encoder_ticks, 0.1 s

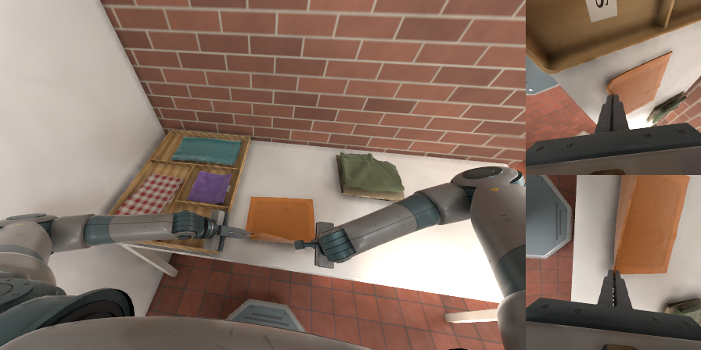R joints 72 31 -126 132 27 -79 29, 415 -147 857, 34 0 -94, 94 0 34, 3. L joints 33 55 -81 124 35 -35 159, 415 116 856, 27 -62 -74, 94 0 35, 3. Torso joints 856. Base. Head 8 50. Camera 132 11 1577, 63 9 -77, 14 -99 0
2870,2405,612,3548,2354,1149,2374,3,2421,2679,1130,3461,2443,1650,3855,3,856,0,0,2048,2138,2617

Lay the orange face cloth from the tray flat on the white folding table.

2843,2407,601,3557,2301,1125,2375,5,2333,2677,1190,3487,2357,1625,3885,0,857,0,0,2048,2138,2617
